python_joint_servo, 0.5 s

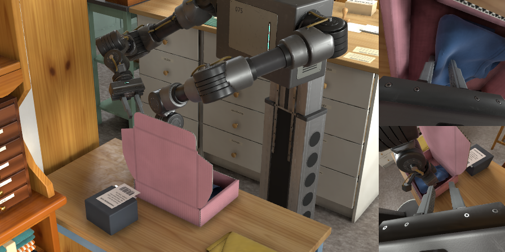R joints 34 46 -29 115 -68 1 57, 483 -175 229, 20 80 -57, 97 -24 0, 30. L joints 78 -14 -121 73 -69 -6 16, 452 -10 32, 4 16 -99, -27 95 14, 30. Torso joints 795. Base. Camera 1425 1277 1109, -55 -68 -47, -78 63 0
right.servo_j([0.590, 0.810, -0.498, 1.999, -1.188, 0.018, 0.991])
right.gripper.move(0.030)
left.servo_j([1.367, -0.239, -2.110, 1.281, -1.210, -0.101, 0.276])
left.gripper.move(0.030)
torso.move(0.795)
base.move(0.000, 0.000, 0.000)

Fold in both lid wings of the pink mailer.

left.servo_j([1.370, -0.253, -2.105, 1.267, -1.216, -0.093, 0.276])
left.gripper.move(0.040)
